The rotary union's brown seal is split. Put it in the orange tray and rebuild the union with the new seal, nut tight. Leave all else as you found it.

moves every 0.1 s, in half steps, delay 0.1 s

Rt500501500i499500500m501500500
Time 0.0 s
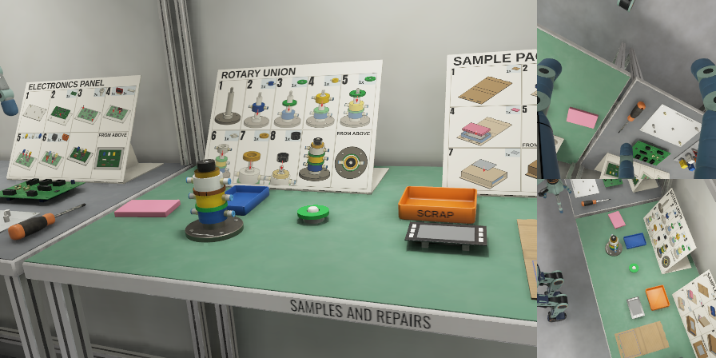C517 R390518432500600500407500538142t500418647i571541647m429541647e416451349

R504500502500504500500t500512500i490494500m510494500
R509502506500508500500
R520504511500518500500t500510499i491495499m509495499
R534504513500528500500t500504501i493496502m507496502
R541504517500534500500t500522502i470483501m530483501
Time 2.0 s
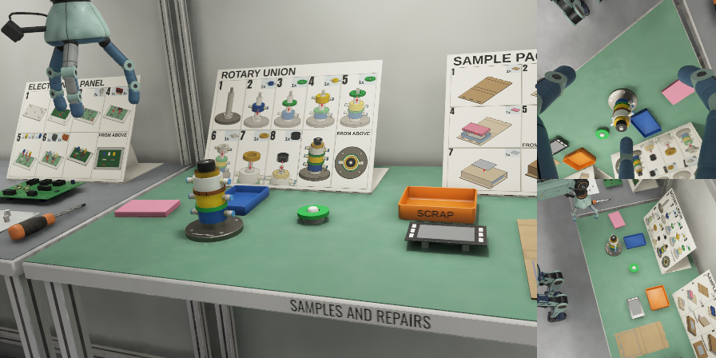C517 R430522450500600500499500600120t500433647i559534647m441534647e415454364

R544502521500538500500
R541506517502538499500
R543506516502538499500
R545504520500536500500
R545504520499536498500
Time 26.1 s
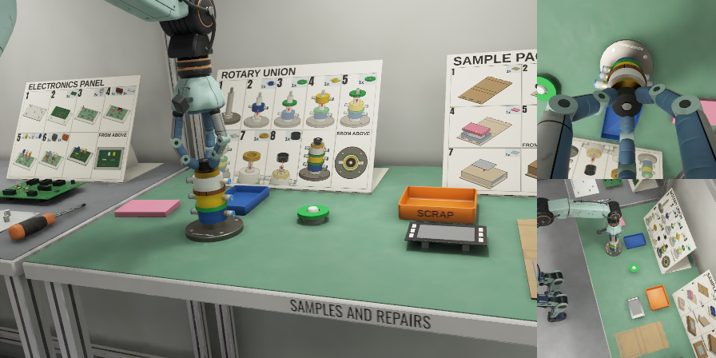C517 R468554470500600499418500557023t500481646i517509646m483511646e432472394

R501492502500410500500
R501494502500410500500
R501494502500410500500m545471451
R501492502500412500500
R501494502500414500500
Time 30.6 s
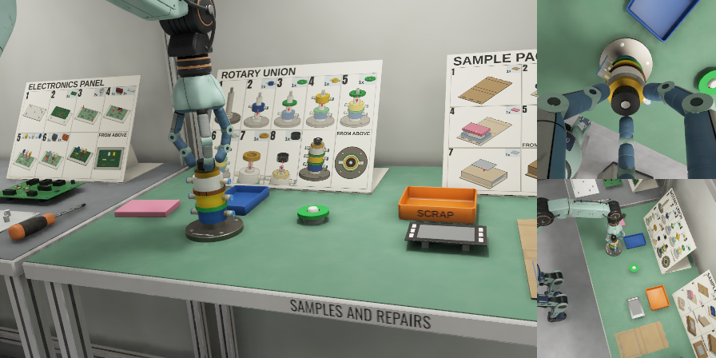C517 R468554470500600499593500463042t500471647i525514646m474514647e432472394

R500500500500606500500
R502502499500606500500
R502502499500600500500
R499500498500594500500
R499498498500572500500
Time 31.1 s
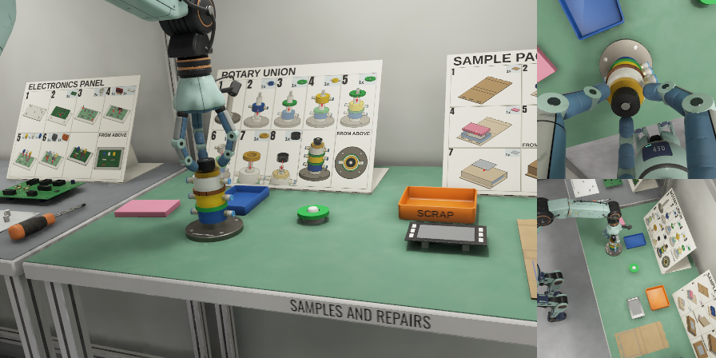C517 R468554470500600500521500402042t500471647i525514646m474514647e432471394

R500498500500546500500
R500500500500522500500
hold
hold
hold
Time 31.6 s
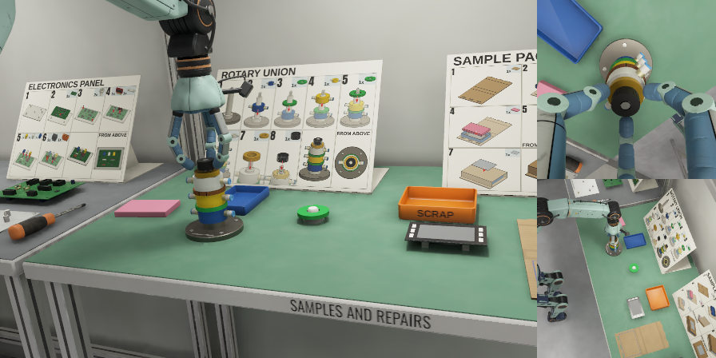C517 R468554470500600500483500401042t500471647i525514646m474514647e432471393

Rt500506500i496498500m505497500
hold
Rt500506500i496498500
Rt500506500i496498500m505497500
Rt500501500i496498500m505497500
Ri496498500m505497499
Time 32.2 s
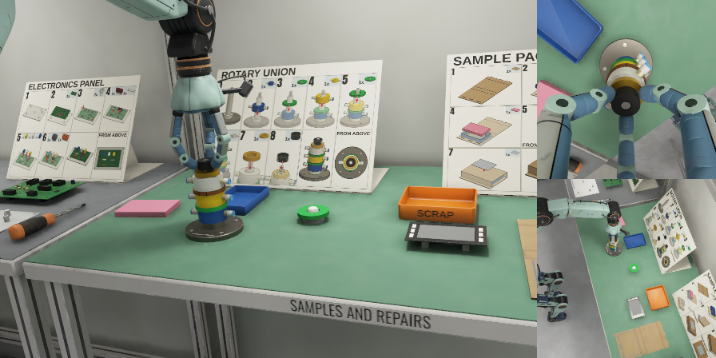C517 R468554470500600500483500401030t500478647i520512646m480511647e432471393

Ri496498500m500500499
Rt500510496i491495496m511494495
Rt500527486i471483480m531482479
Rt500534479i464479469m540477467
Rm539478468
Rt500532480
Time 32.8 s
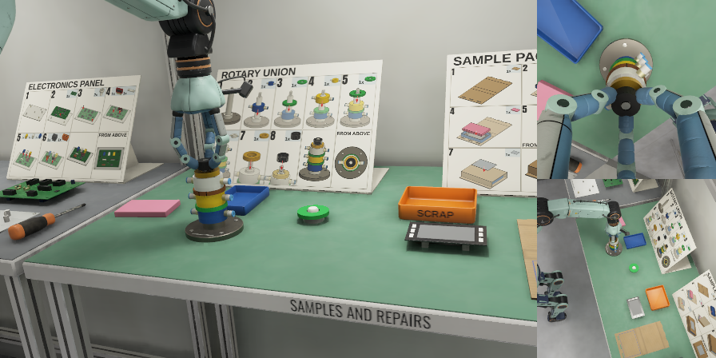C517 R467554470500600500483500401024t500480646i517510645m482510646e432471393

Ri465479471
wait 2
R500496500
R500492500
R500492500500490500500t500533479i463478468m540477465
R500494500500474500500t500536475i460476462m543475459
R500494500502452499500t500540471i457474455m545474452
R500494500502432499500t500541469i456474452m546473449
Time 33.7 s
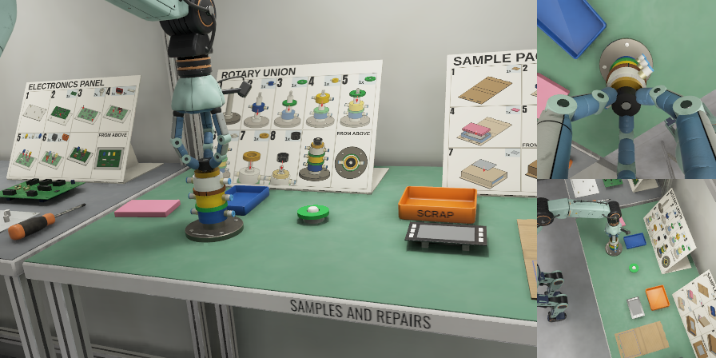C517 R468554470500600500496500400023t500480646i516510645m483510646e432471394

R501492502500422500500
R501492502500416500500
R500492500500412500500
R500492500500414500500
R500492500500414500500
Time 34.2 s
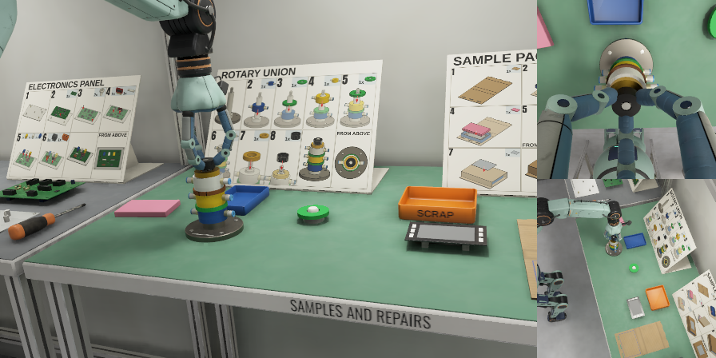C517 R468554470500600499566500425023t500480646i516511645m482510646e432472394

R500492500502412499500
R500492500502414499500
R500494500500414500500
R500492500500412500500
R502492499501414502500
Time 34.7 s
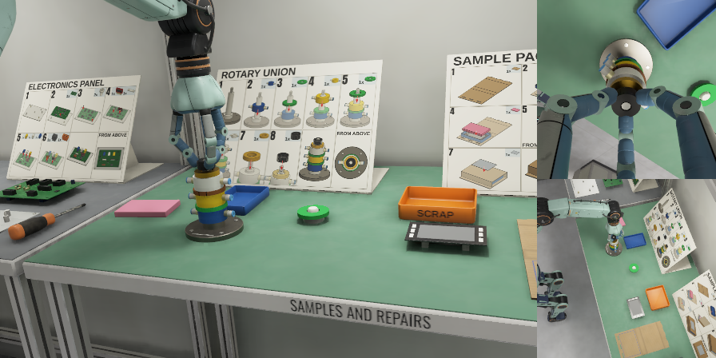C517 R468554470501600499600499496023t500480646i516511645m482509646e432471394

R502492499501418502500
R502492499500424500500
R500494500500444500500
R500494500500464500500
R502492499500482500500
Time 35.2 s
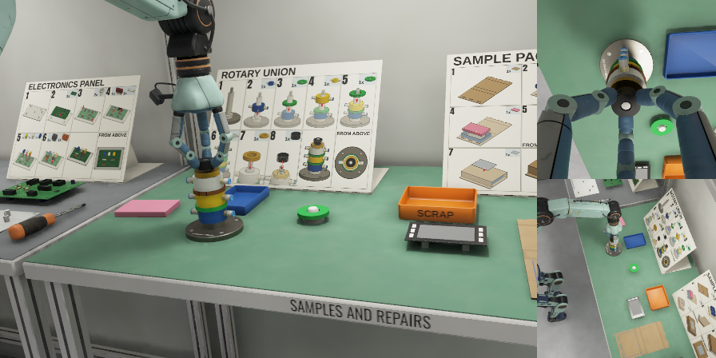C517 R467554470500600500582500558023t500480646i516511645m482509646e432471394

R502490499
Ri457473452m547474449
hold
hold
R502490499500490500500
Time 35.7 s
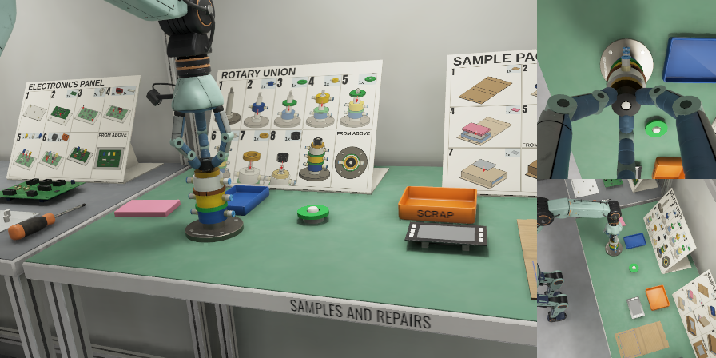C517 R467554470500600499578500562023t500480646i516510645m483510646e432471394

R502490499500476500500
R500490500500454500500
R500492500501434502500
R500492500501422502500
R500492500500416500500
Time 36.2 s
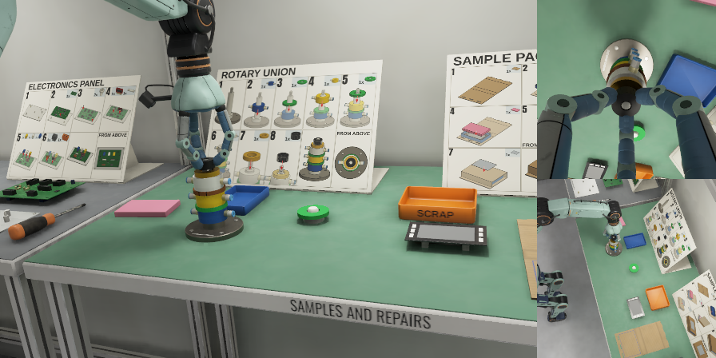C517 R467554470500600500548501588023t500480646i516510645m483510646e432471394

R500492500500416500500
R502490499500414500500
R500492500500414500500
R500492500500414500500
R500492500501414502500
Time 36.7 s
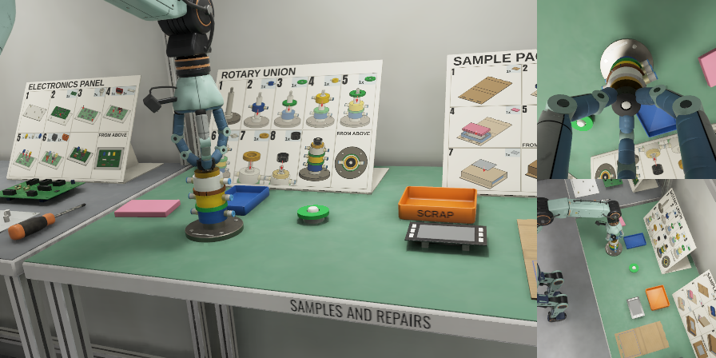C517 R467554470500600499471501596023t500480646i517510645m483510646e432471394

R500492500501412502500
R500492500500414500500
R500492500500414500500
R501492502500414500500
R501492502500414500500
